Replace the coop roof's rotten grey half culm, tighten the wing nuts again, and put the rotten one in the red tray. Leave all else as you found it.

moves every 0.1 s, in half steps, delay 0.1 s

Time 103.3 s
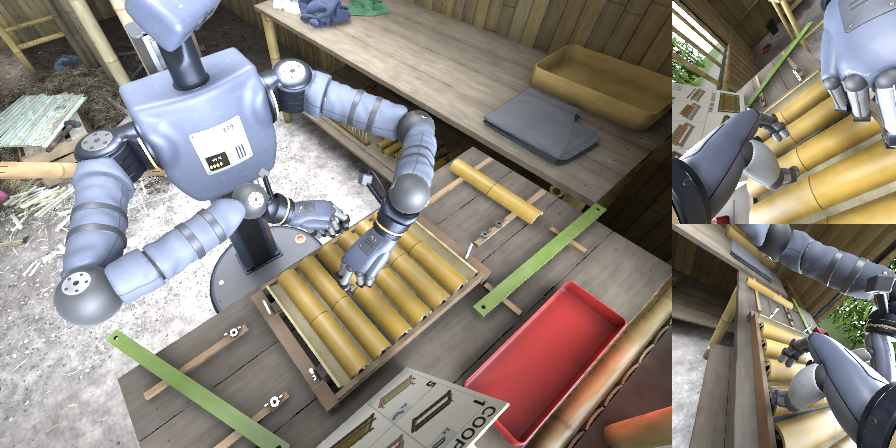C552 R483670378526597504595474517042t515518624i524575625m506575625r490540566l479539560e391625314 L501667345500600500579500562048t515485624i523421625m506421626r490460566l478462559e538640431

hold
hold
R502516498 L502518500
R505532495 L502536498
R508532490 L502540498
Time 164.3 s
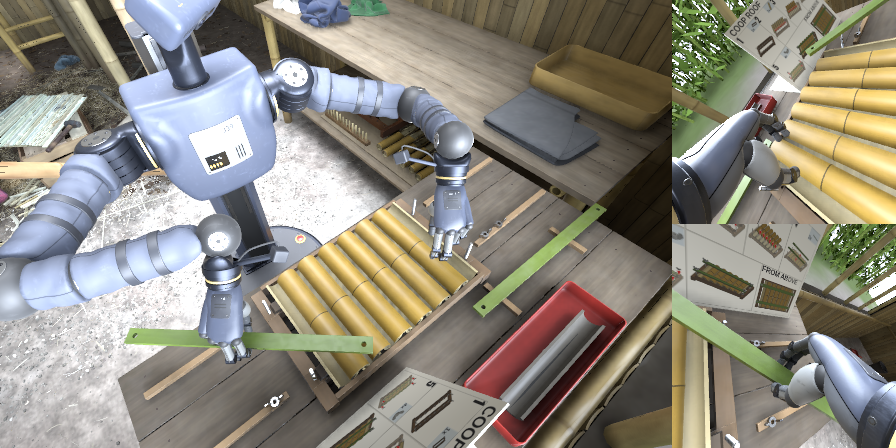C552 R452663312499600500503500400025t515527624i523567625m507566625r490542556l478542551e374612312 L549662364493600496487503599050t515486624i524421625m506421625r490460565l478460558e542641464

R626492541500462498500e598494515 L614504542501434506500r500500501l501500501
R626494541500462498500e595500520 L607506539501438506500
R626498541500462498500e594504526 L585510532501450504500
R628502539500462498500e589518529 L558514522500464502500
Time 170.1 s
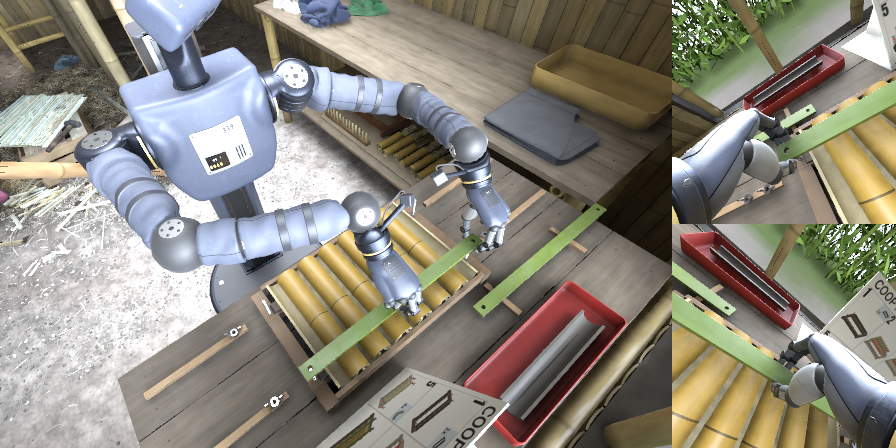C552 R521669332500600500562500421024t515527624i523567625m506566625r490543556l478542551e425619334 L566670366490599492439500579024t515474624i524435625m506434625r490458556l478458551e541642466

R498508498 L498508500
R500508498 L500508502
R500506500 L500506502
hold
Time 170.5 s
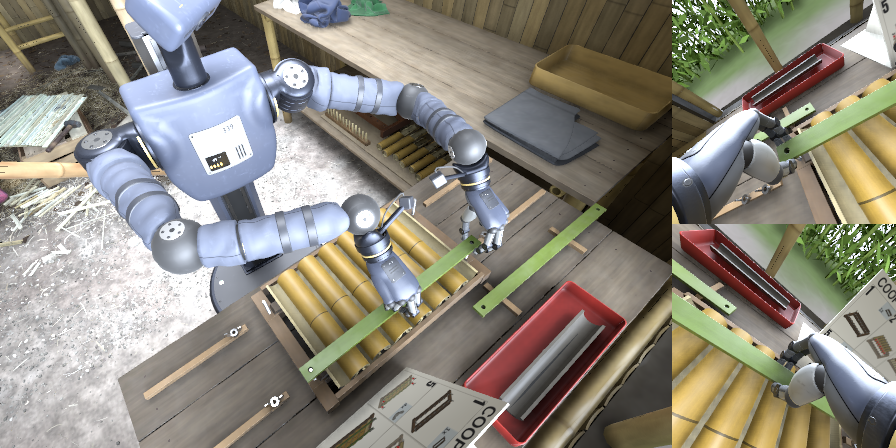C552 R521671332500600500562500421024t515527624i523567625m506566625r490543556l478542551e425620334 L566671366490599492439500579024t515474624i524435625m506434625r490458556l478458551e541643467

hold
hold
R498504500 L500506500
R498510500 L500512500
R498514498 L500516500
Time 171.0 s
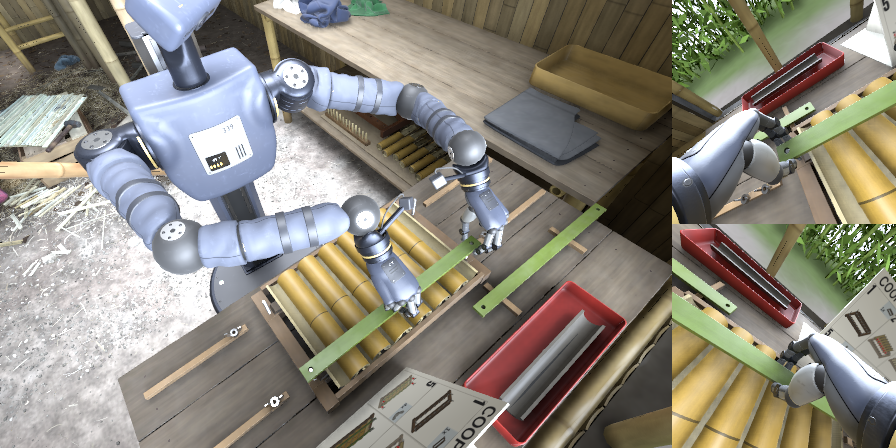C552 R521672332500600500562500421024t515527624i523567625m506566625r490543556l478542551e425621334 L566673366490599492439500579024t515474624i524435625m506434625r490458556l478458551e541643467

R500516498 L500514500t502479494i498512497m500509497r500499500
R500514500 L500512500t500493498i499504499m500503499
R500510500 L500510502t500501500i500499500m500499500r500501500
R500508500 Lt500502500i500498500m500498500r500501500
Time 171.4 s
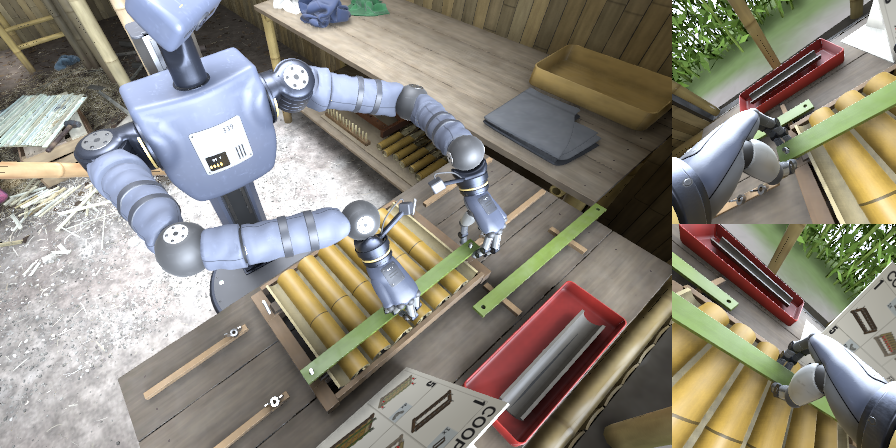C552 R521675332500600500562500421024t515527624i523567625m506566625r490543556l478542551e425622334 L566675366490599492439500579026t515475624i524434626m506434625r490457556l478458551e541644467

R498506500 Lt500503500i500497500m500497500
Lt500504500i500496500m500496500
L498500498t500509500i500490500m500491500r500500503l500501504
R500502500 Lt500507500i500492500r500501503l500501503
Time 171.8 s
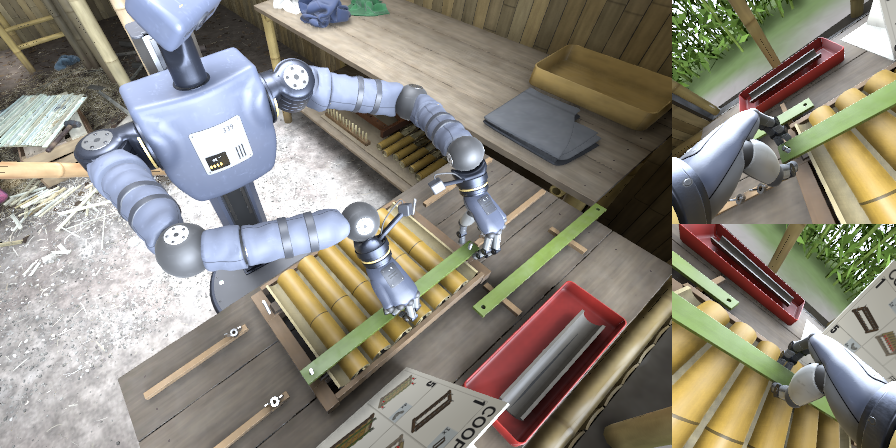C552 R521676332500600500562500421024t515527624i523567625m506566625r490543556l478542551e425623334 L566676367490599492439500579034t515479624i524429626m506429625r490458556l478458551e541644467

Lr500501507l501502505
Lr500500504l500500503
Lr500500503l500499503
Rt501516495i500493498m499490496 Lr500500502l500500502
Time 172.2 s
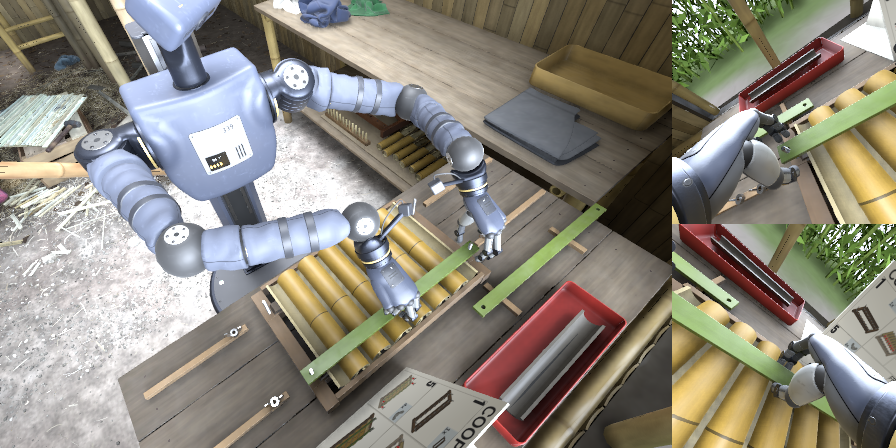C552 R521676332500600500562500421024t515527624i523567625m506566625r490543556l478542551e425623334 L566676367490599492439500579047t515485624i524423626m506423625r490459562l478460556e541644467

Rt500506499i500498500m500497499 Lr500500502
Rt500499500i500501500m500501500 Lr500500502
Rt500498500i500502500m500502500 Lr500500502l501500501
Rt500497500i500503500m500503500 Lt500499500
Rt500497500i500504500m500504500 Ll501500501
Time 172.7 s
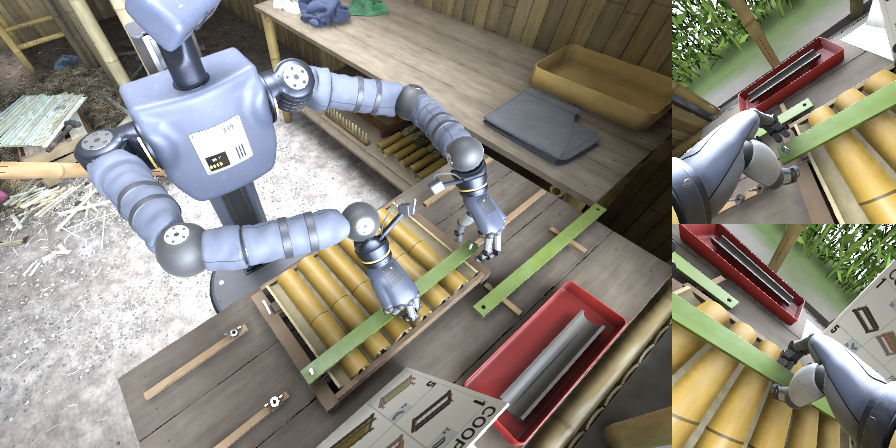C552 R521676332500600500562500421029t515524625i524568625m506567625r490543556l478542551e425623334 L566676367490599492439500579047t515485624i524423626m506423625r490459565l478460558e541644467

Rt500492500i500509500m500512501r500498503l500499503 Ll500501501
Ri500507500m500513501r500497504
Rm500511500r500498507l501498506
Ri500502500m500507500l500499503
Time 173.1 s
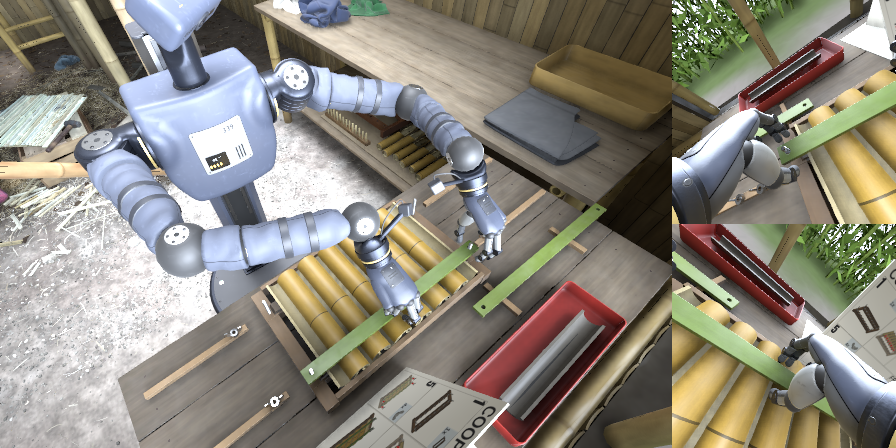C552 R521676332500600500562500421046t515517625i524576625m506579625r490541559l478540553e425623334 L566676367490599492439500579046t515484624i524423626m506423625r490459566l478461560e541644467

Rr500499503l500500502
Rm500501500r500500502l500500502
Rm500499500r500500502
Rm500498500
Rm500497500r500500501l501500502
R498498500t500499500i500501500r500500501 L500496500
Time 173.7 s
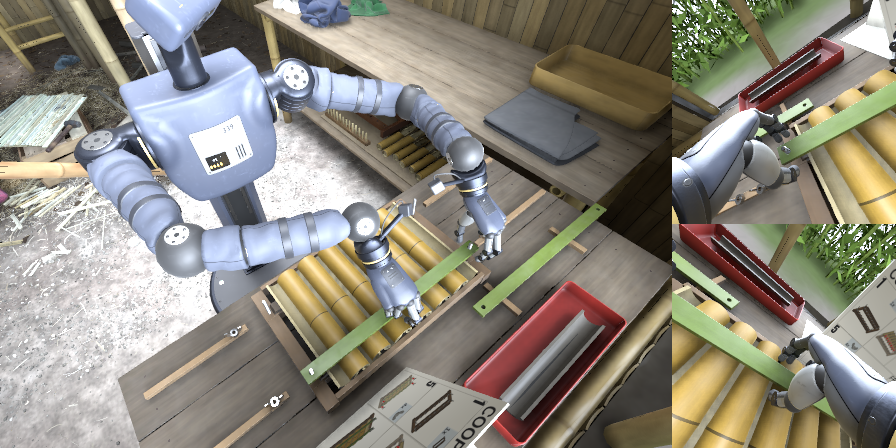C552 R521676332500600500562500421050t515515625i524578625m507582625r490540565l478539558e425623334 L566676366490599492439500579046t515484624i524423626m506423625r490459566l478461560e541644467

R498482500m499498500e500482498 L500480500
R494462499 L504460501502500498500
R469452497m500499500 L527448502
R438454496502500498500 L558444501503500495500
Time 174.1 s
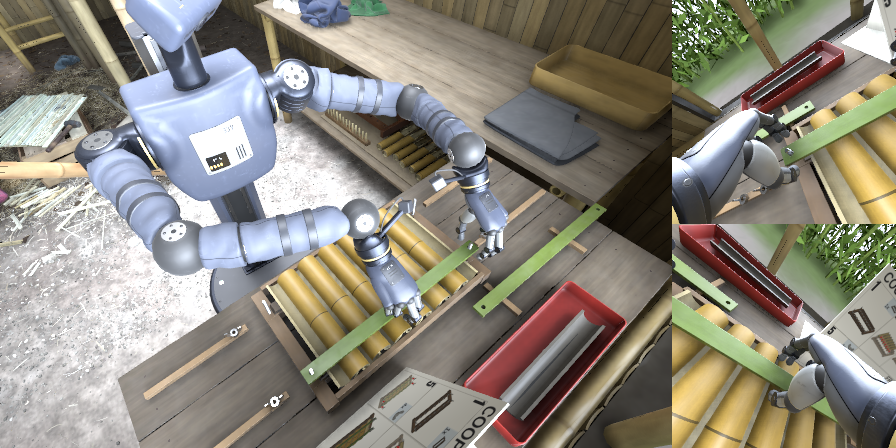C552 R520673332500600500562500421049t515515625i524578625m506580625r490540566l479539560e425620334 L566672367491599493439500579046t515484624i524422626m506423625r490459566l478461560e541643466

R406464491503500497500 L590458500505500495500
R383474490505500497500e395486434 L615476501505500495500
R373480490505500497500e386488440 L628500504505498493500
R371486490503500497500e380492449 L628518506504498491500
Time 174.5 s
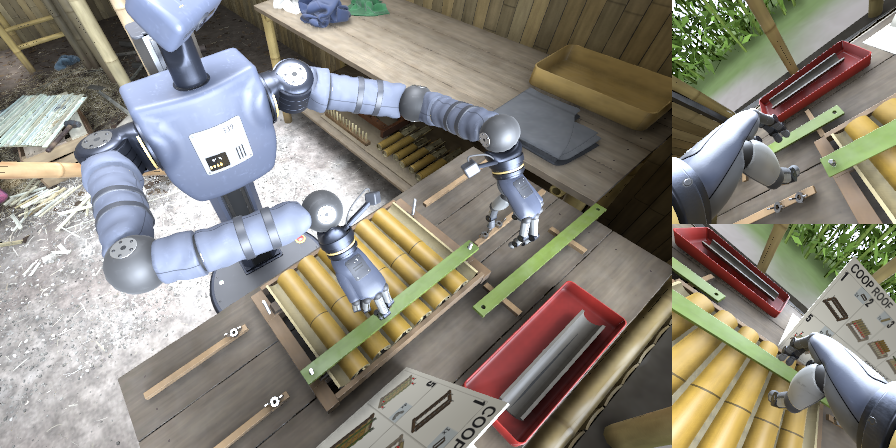C552 R502665330503600502562500421049t515515625i524579625m506579625r490540566l479539560e408616322 L585663367493600496439499580046t515484624i524422626m506423625r490459566l478461560e542640458

R369492491503500497500e376496460 L616542507504500491500
R369496491505500497500 L599558504505500493500
R369498491506500499500 L566562502505498493500
R369500491506500499500 L535552500503498493500
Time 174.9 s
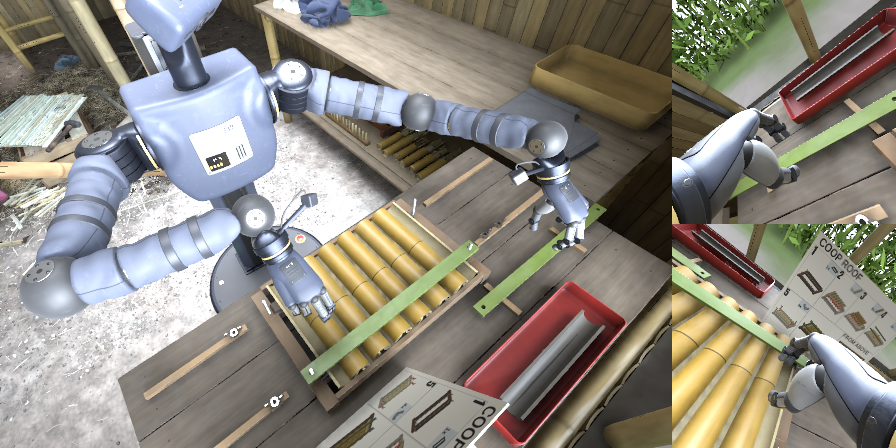C552 R471662328507600504562499421049t515515625i524579625m506579625r490540566l479539560e374616312 L611672369497600499439499579046t515484624i524422626m506423625r490459566l478461560e542637441

R373504492503500497500e362506505 L515532501
R382508494503500497500e366508516
R406512494e392506520
R436514496502500500500
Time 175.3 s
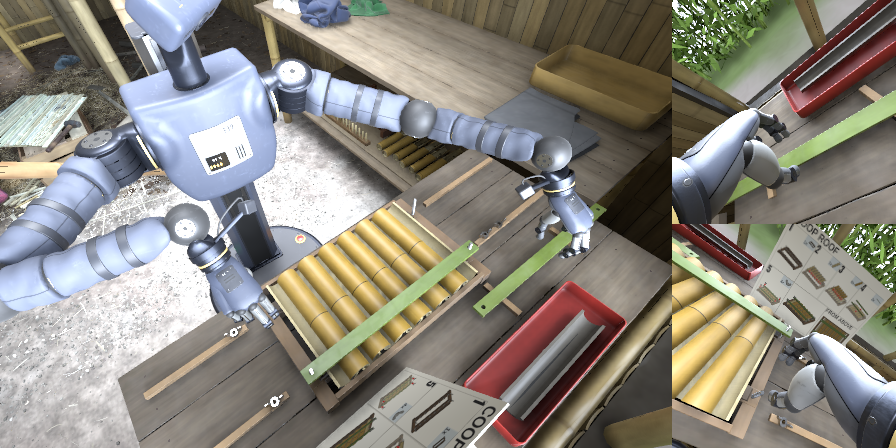C552 R445663326510599506561499421049t515515625i524579625m506579625r490540566l479539560e347618314 L614677368500600500439500579046t515484624i524422626m506423625r490459566l478461560e541638440

R469510499
hold
hold
hold
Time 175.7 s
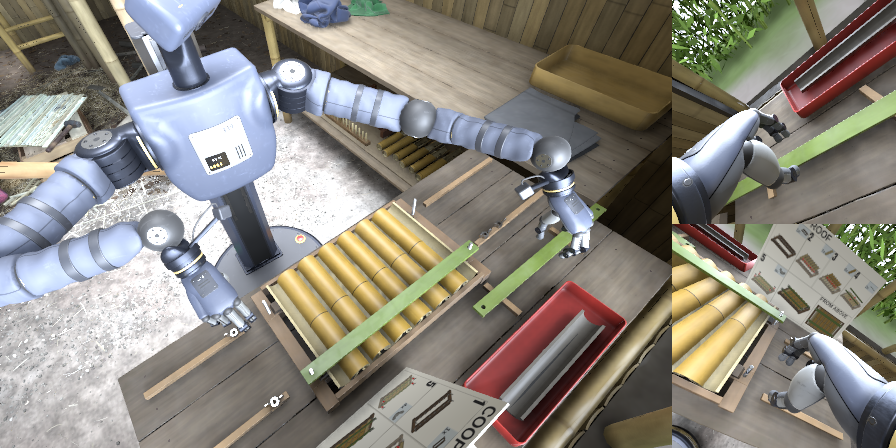C552 R439665326510599507561499421049t515515625i524579625m506579625r490540566l479539560e342618316 L614678368500600500439500579046t515484624i524422626m506423625r490459566l478461560e541638440

L500516502500502500500t500497500i500503500m500503500
L502532502t500493499i500504499r500500499l501500499
L502540502500502500500t500498500i500502500r500501500l501500500
L502540500500502500500t500492499i499505499m500504499r500500499l500500499
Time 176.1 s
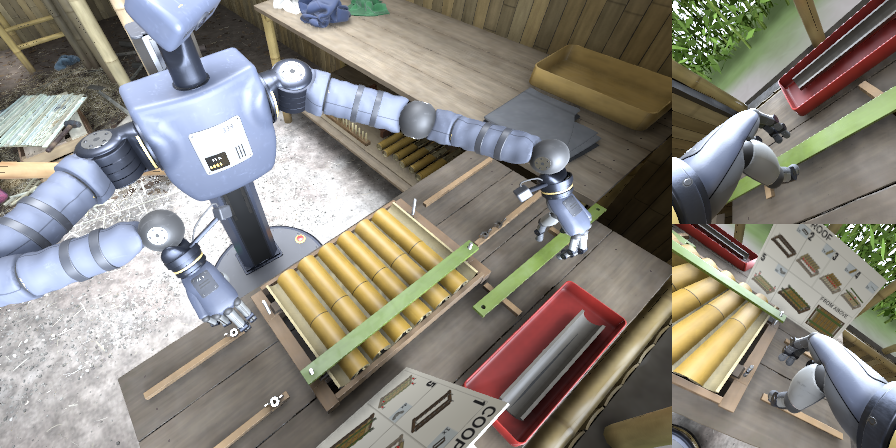C552 R439665326510599507561500421049t515515625i524579625m506579625r490540566l479539560e342618316 L615681369500600500439500579041t515481624i524425625m506425625r490459566l478461559e541639440

L500534500t500502500i500499500m501500500r500500501l500500501
L498528500i500499500
Lt500504501m500498501
L500504500
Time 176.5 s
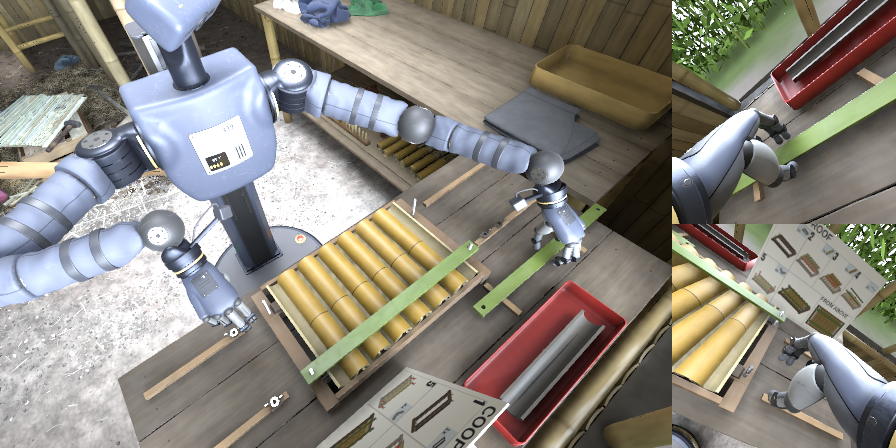C552 R439665326510599507561500421049t515515625i524579625m506579625r490540566l479539560e342618316 L615689369500600500440500580038t515480624i524426625m507426625r490460566l479461560e540642439

hold
hold
Lt500495500i500503500m500505500
Lt500494500i500504500
Lt500494500i500504500m500506500
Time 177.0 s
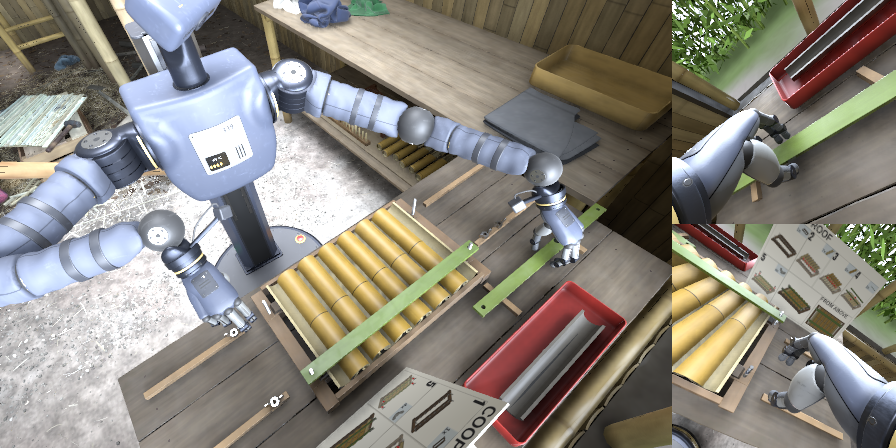C552 R439665326510599507561500421049t515515625i524579625m506579625r490540566l479539560e342618316 L615689369500600500440500580039t515480625i524426625m506426626r490460566l479461560e540642438

Lt500495500i500504500m500505500
Lt500496500i500504500m500505500
Lt500501500i500504501m500501500
Li500502500
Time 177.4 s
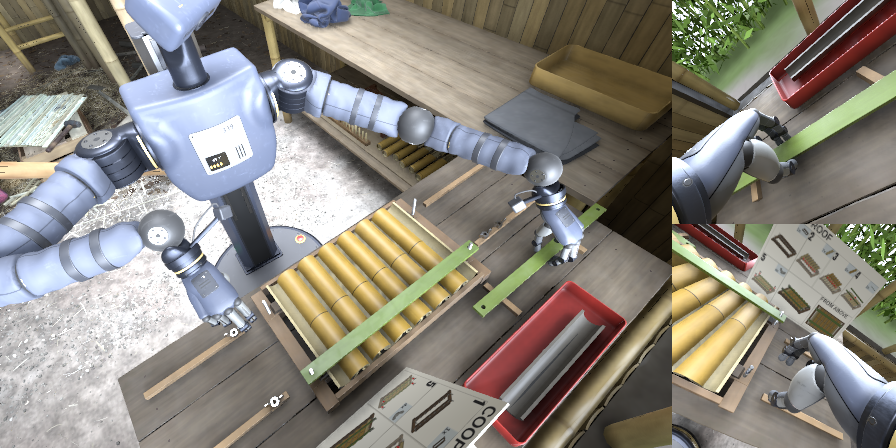C552 R439665326510599507561500421049t515515625i524579625m506579625r490540566l479539560e342618316 L615689369500600500440500580028t515475625i524432625m506432626r490460566l479461560e540642439

Lt500488497i499504499m500506498r500500498l500500499
Lt502476493i499508497m500511496r500500497l501500497
Lt503469489i499512496m499514494r500500497
Lt503471490m499515494r500500497l501499497
